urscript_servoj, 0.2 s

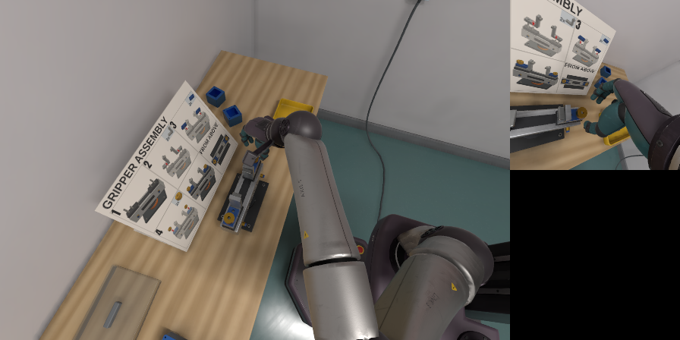R joints -46 63 -96 112 -93 -54 138, 528 -151 198, 3 -2 -100, 83 -56 3, 47, tips 15 16 125, 24 78 125, 6 78 126, -10 40 66, -22 39 59. Torso joints 715. Camera 418 182 764, 14 -43 -89, -95 -32 0
servoj([-0.7954, 1.0987, -1.6782, 1.9481, -1.6168, -0.9394, 2.4135])
rq_move(130)
set_thumb([0.015, 0.016, 0.125])
set_index([0.024, 0.078, 0.125])
set_middle([0.006, 0.078, 0.126])
set_ring([-0.010, 0.040, 0.066])
set_little([-0.022, 0.039, 0.059])
set_torso([0.715])

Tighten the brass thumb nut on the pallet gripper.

servoj([-0.8110, 0.9488, -1.7224, 2.0257, -1.5049, -1.0153, 1.9614])
rq_move(131)
set_little([-0.021, 0.039, 0.059])
